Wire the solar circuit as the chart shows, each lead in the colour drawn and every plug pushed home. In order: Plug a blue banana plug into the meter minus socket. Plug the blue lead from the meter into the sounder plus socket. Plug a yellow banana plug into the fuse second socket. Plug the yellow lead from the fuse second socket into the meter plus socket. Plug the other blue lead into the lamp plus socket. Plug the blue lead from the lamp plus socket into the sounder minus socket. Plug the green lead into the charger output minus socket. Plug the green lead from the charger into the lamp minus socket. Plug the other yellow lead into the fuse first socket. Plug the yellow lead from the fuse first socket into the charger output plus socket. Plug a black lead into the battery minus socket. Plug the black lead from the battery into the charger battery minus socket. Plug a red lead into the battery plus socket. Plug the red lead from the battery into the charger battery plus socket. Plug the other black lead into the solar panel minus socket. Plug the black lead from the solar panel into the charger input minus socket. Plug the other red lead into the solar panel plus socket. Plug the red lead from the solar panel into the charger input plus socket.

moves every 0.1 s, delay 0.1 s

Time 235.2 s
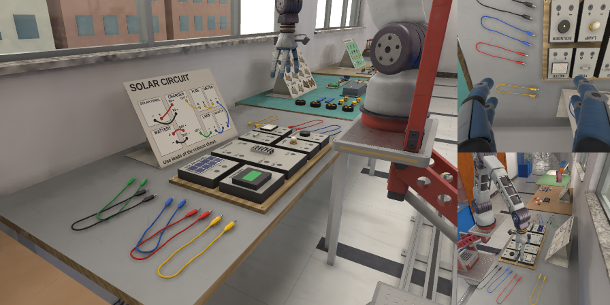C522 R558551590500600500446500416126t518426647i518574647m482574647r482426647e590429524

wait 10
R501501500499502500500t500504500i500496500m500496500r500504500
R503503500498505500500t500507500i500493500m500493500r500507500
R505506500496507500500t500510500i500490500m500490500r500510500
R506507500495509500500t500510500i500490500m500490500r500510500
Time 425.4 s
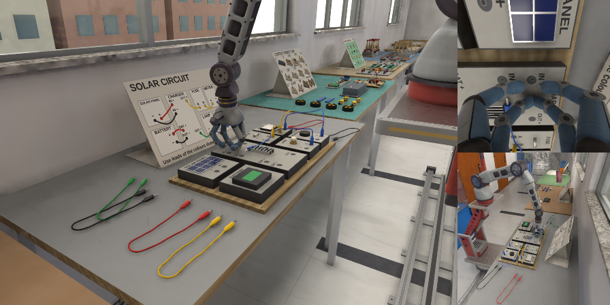C522 R502600509506599510415500553022t518480631i518518628m482505644r482495645e533454474

hold
R500497501
R501494502
R503491503
R505490503
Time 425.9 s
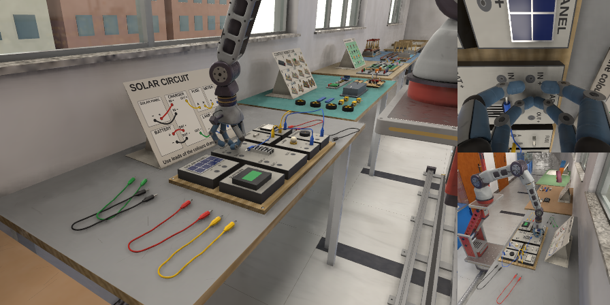C522 R503599509506599510416500553022t518480631i518518628m482505644r482495645e533452475

R509490506499500501500
R514491508498500501500
R519495510498500501500
R521498510497500501500
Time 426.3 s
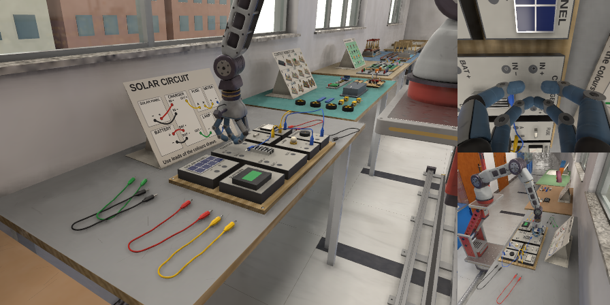C522 R507595512505600509416500554022t518480631i518518628m482505644r482495645e538449477

R521499510497500502500
R521499510497500502500
R521499509498500502500
R522499510498500502500
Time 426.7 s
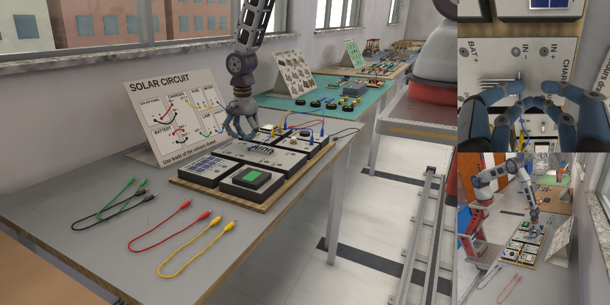C522 R515594516503600505415500553022t518480631i518518628m482505644r482495645e544447483

R522499510497500501500
R521499510497500501500
R517501508498500501500
R515502506499500501500
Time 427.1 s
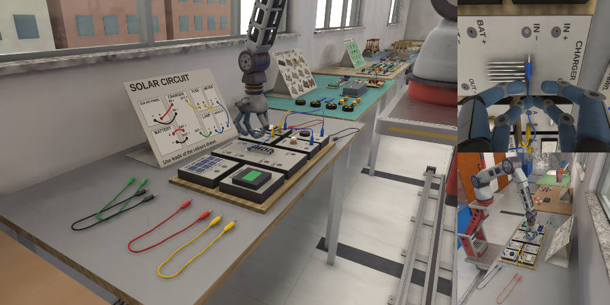C522 R524594520500600501416500553022t518480631i518518628m482505644r482495645e550446487

R510503505499500501500
R508503505
hold
hold
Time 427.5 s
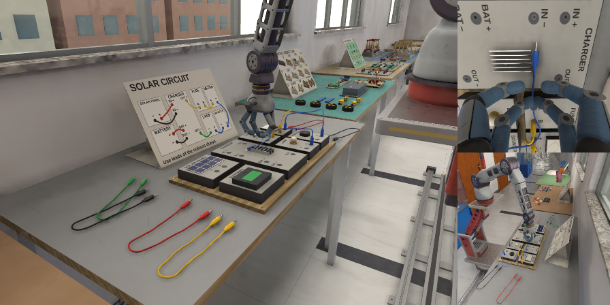C522 R528595522499600500416499554022t518480631i518518628m482505644r482495645e552447489

hold
Rm500511502r500489502
hold
Rm500511502r500489502
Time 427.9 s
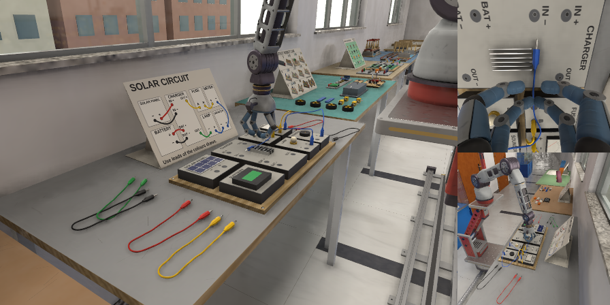C522 R528595522499600500416499554022t518480631i518518628m482511646r482488646e552447489

Rm500506501r500494501
hold
Rm500502500
hold
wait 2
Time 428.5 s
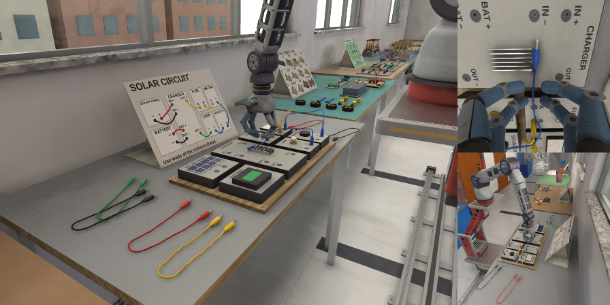C522 R528595522499600500416499554022t518480631i518518628m482518646r482483647e552447489

hold
R500501500
R500502500
R500503500
R501505499
R501506499
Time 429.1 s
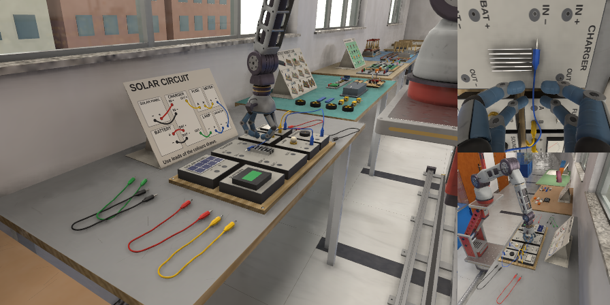C522 R528596522499600500416499554022t518480630i518518628m482518646r482483647e552448490

R500506499
R500506500
R500506500
R500507500
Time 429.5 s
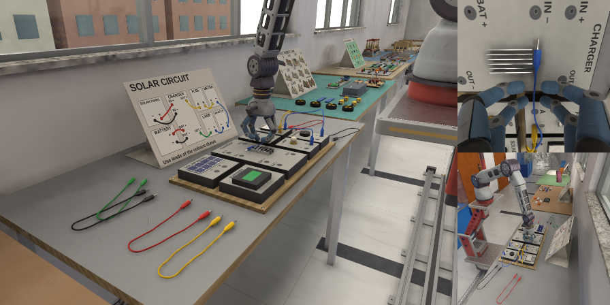C522 R528599522499600500416499554022t518480630i518518628m482518646r482483647e551450490

R500507500
R500506500
R500504500
R500502500
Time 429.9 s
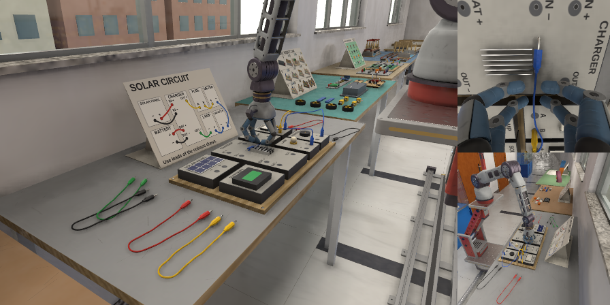C522 R528601522499600500416499554022t518480630i518518628m482518646r482483647e551452491

hold
hold
Rm500492501r500509500
Rm500490499r500511498
Rm500489498r500512497
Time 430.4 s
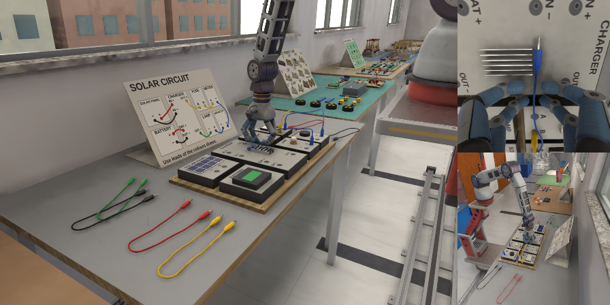C522 R528602522499600500416499554022t518480630i518518628m482513647r482488647e551452491

Rm500491497
hold
hold
hold
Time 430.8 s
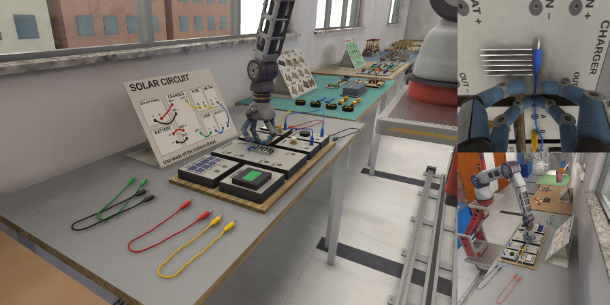C522 R528602522499600500416499554022t518480630i518518628m482509646r482492645e551452491

hold
hold
Rm500492496r500507496
hold
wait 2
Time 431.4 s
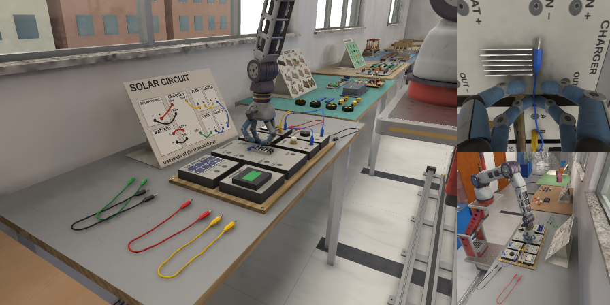C522 R528602522499600500416499554022t518480630i518518628m482508645r482492645e551452491

hold
hold
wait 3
R500498500
R500495500
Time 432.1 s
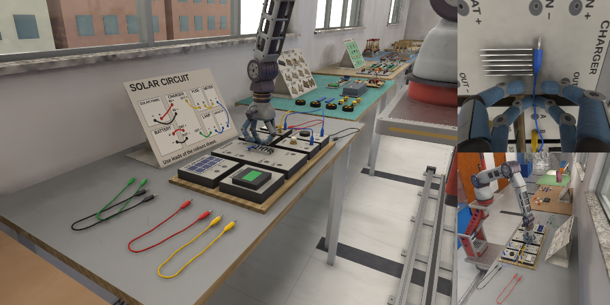C522 R528601522499600500416499554022t518480630i518518628m482508645r482492645e551452491

R500492500
R500490500
R500490500
R500490500
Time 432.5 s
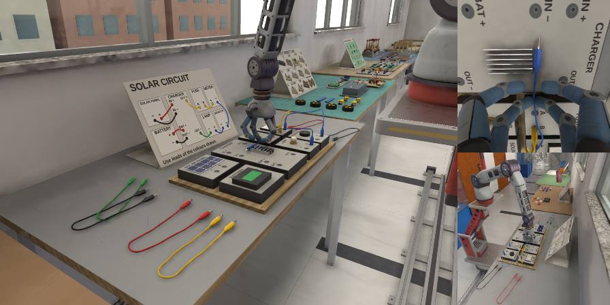C522 R528598522499600500416499554022t518480630i518518628m482508645r482492645e552449490

R500492500
R500494499
R501497499
hold
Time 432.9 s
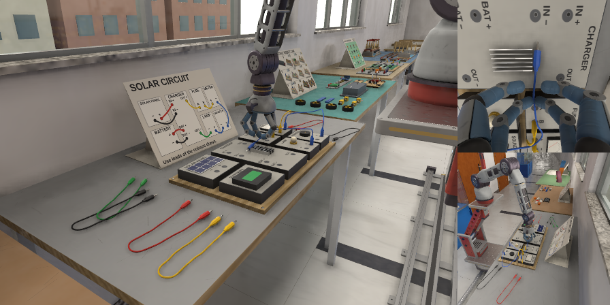C522 R528595521499600500416499554022t518480630i518518628m482508645r482492645e552447489

hold
hold
R499497500
R499494500
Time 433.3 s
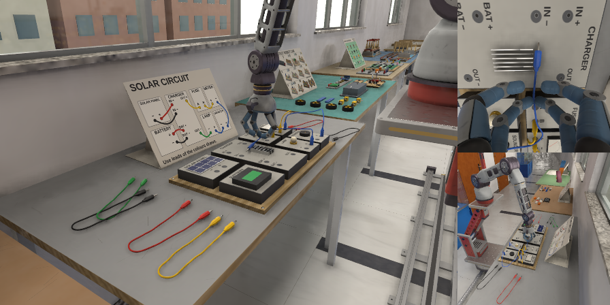C522 R528595521499600500416499554022t518480630i518518628m482508645r482492645e552446489

R498491500
R499489500
R498485500
R499482499
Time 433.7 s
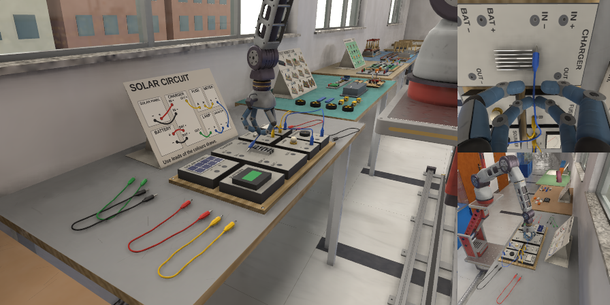C522 R528590521499600500416499554022t518480630i518518628m482508645r482492645e553443488

R498480499
R497480499
R496481499
R495483497
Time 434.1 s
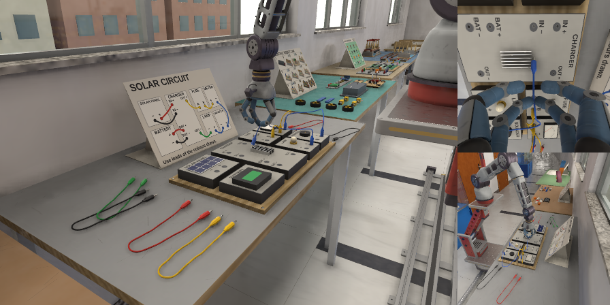C522 R527582521499600500416499554022t518480630i518518628m482508645r482492645e554436485

R492487496500502500500
R489490495500503500500
R487494494500503500500
R485496493500503500500
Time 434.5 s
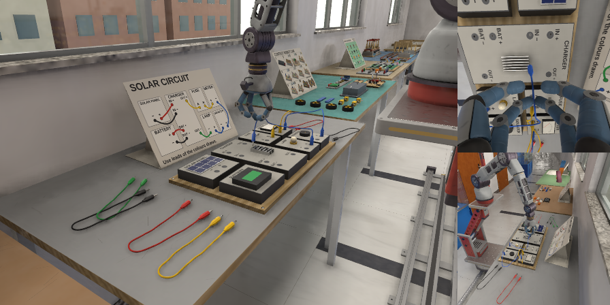C522 R523578519499600500417499556022t518480630i518518628m482508645r482492645e553433482

R483498491500504500500
R483498491499505500500
R483498490499505500500
R482498490500504500500
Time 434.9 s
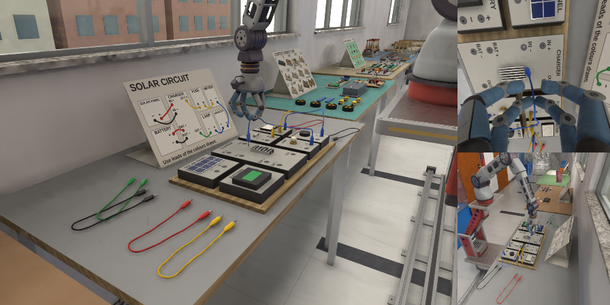C522 R516577515499600500421500561022t518480630i518518628m482508645r482492645e549434479

R482498490500504500500
R481498490500504500500
R482499491500505500500
R483500491500504500500
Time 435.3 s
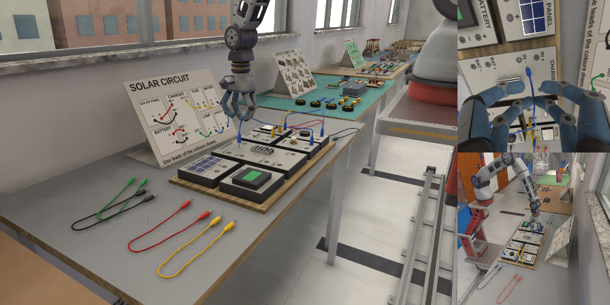C522 R508576511500600500425500566022t518480630i518518628m482508645r482492645e545434475

R486500492500504500500
R487499492500503500500
R490499494500503500500
R493500497
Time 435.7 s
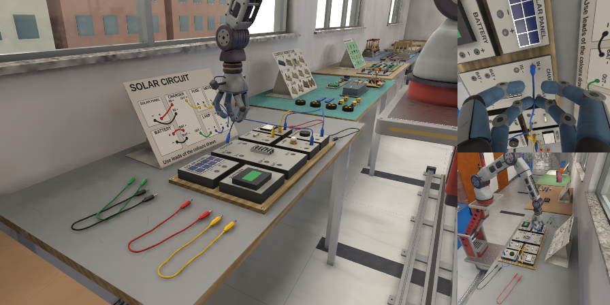C522 R503576508500600500428500569022t518480630i518518628m482508645r482492645e542435472

R496501498
hold
hold
hold
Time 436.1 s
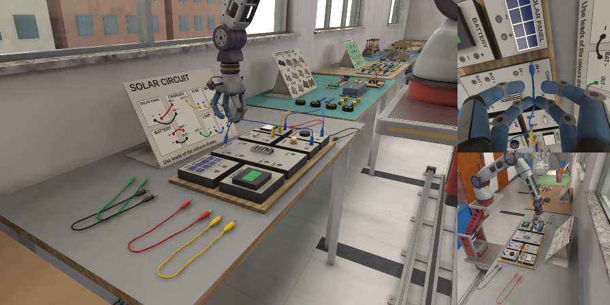C522 R502576507500600500428500570022t518480630i518518628m482508645r482492645e542435472

hold
hold
R501502501500501500500
R502504502
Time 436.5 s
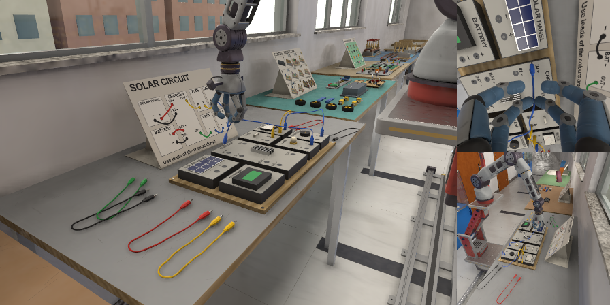C522 R502576507500600500429500570022t518480630i518518628m482508645r482492645e542435472

R502507503500502500500
R502508503500502500500
R502511504500503500500
R503513505500504500500
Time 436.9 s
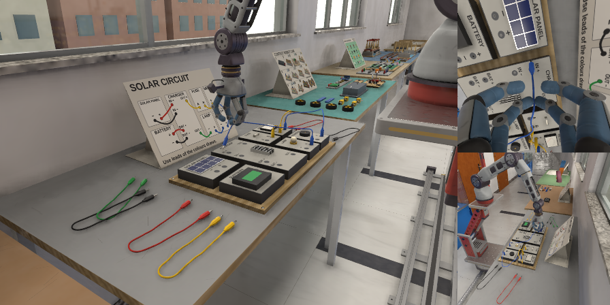C522 R503580509500600500431500572022t518480630i518518628m482508645r482492645e541438474

R504515505500504500500
R505514505500503501500
R506514505500503501500
R506515505500503500500
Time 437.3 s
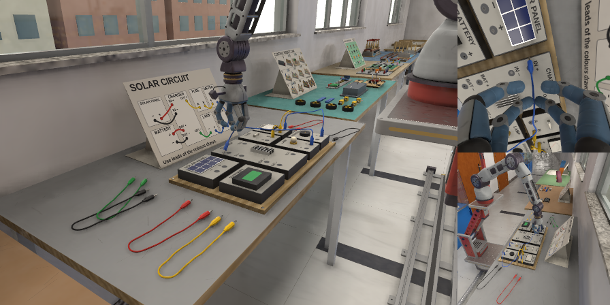C522 R505586511499600500434500575022t518480630i518518628m482508645r482492645e541442477

R506515505
R506514505500502500500
R506514505500502500500
R506513505501502500500
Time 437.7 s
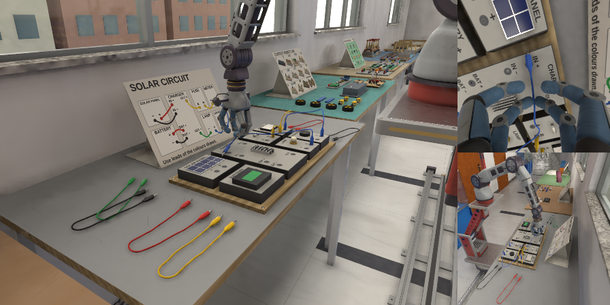C522 R507592513500600500437500577022t518480630i518518628m482508645r482492645e541447480

R507514504
R508512504500501500500
R507511504500501500500
R506509504500501500500
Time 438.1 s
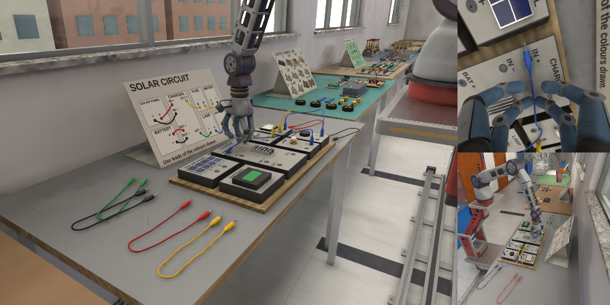C522 R510597515500600500438500578022t518480630i518518628m482508645r482492645e542451482

R504507503500501500500
R503505503
hold
hold
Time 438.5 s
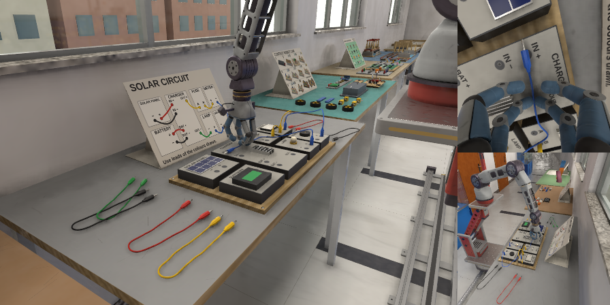C522 R512599516500600500439500579022t518480630i518518628m482508645r482492645e542452484

hold
hold
Rm500510502r500490502
hold
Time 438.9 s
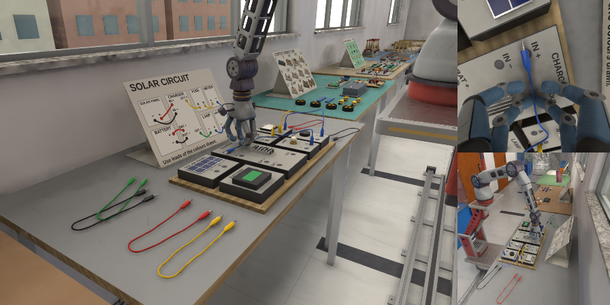C522 R512599516500600500439500579022t518480630i518518628m482509645r482491645e542452484

Rr500491502
hold
hold
hold
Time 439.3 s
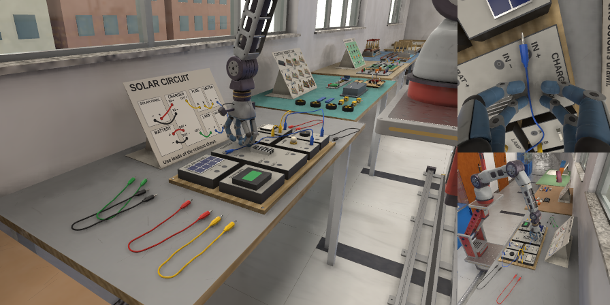C522 R512599516500600500439500579022t518480631i518518628m482518647r482482647e542452484

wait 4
R500495499499500500500
R499489498497500500500
R498486496494500501500
R497487495490499502500
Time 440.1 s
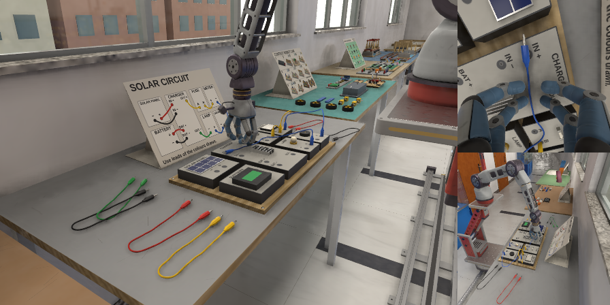C522 R511596515500600498439502579022t518480631i518518628m482518647r482482647e543450483

R496491493487499504500
R494494493484498506500
R494496493484499508500
R494496493484499510500
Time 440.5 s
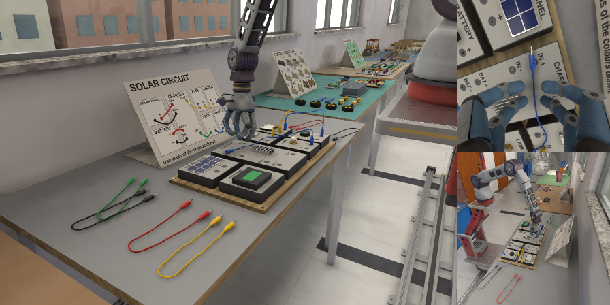C522 R509593512494598479437513576022t518480631i518518628m482518647r482482647e546452487

R495496494485499511500
R496498495485500512500
R496498495486500513500
R496498495488501514500
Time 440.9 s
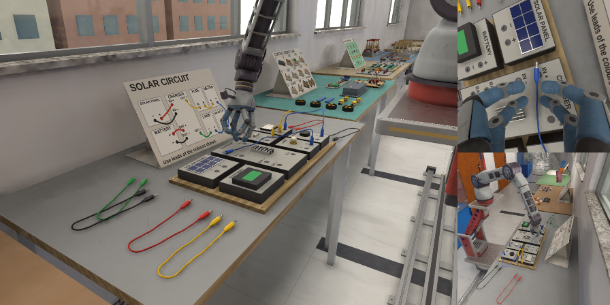C522 R507591509480589459434519573022t518480631i518518628m482518647r482482647e551457493

R496498495489501515500
R497498495489502516500
R497498496489502516500
R498498496490503516500
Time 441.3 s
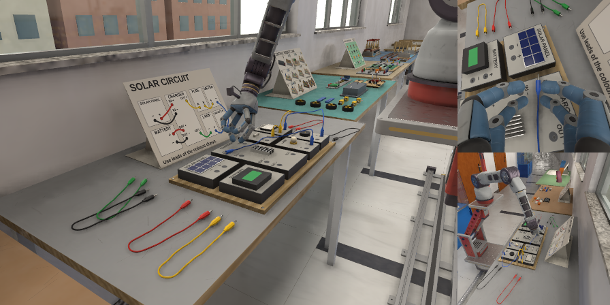C522 R505590506462576447432516571022t518480631i518518628m482518647r482482647e556463498

R498498496491503516500
R499499496492504517500
R498500497493505517500
R498501497494505517500
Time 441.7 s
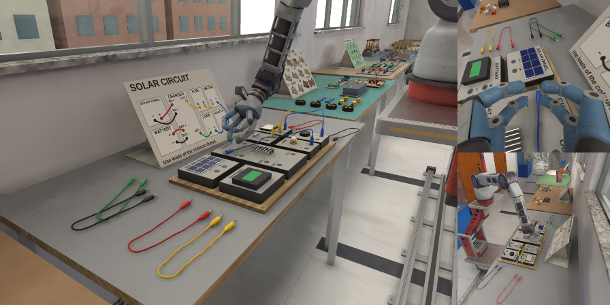C522 R503588504444558441432509573022t518480631i518518628m482518647r482482647e561470503

R499502498496505515500
R499503499497505512500
R500504500498504509500
R500504501498503507500
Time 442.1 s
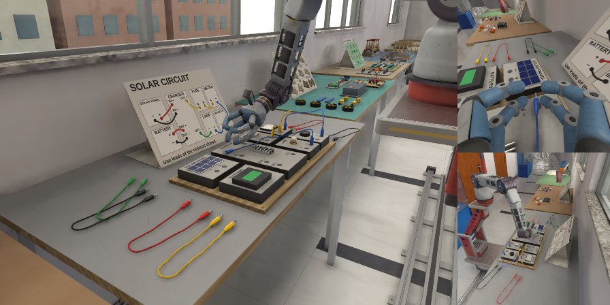C522 R503589504431543442436501577022t518480631i518518628m482518647r482482647e564476505

R500502500
hold
hold
hold
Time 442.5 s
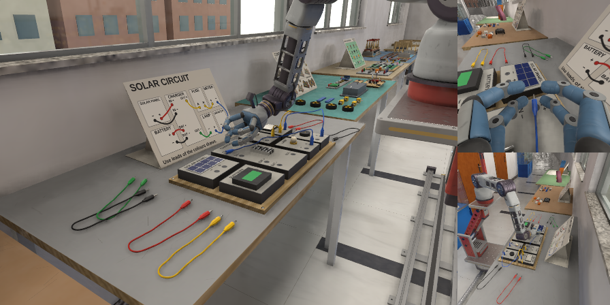C522 R502589504428539443438499578022t518480631i518518628m482518647r482482647e564478506

hold
R500502500
R500505500500499500500
R500506500
R499506500500499500500
R499506500500499500500
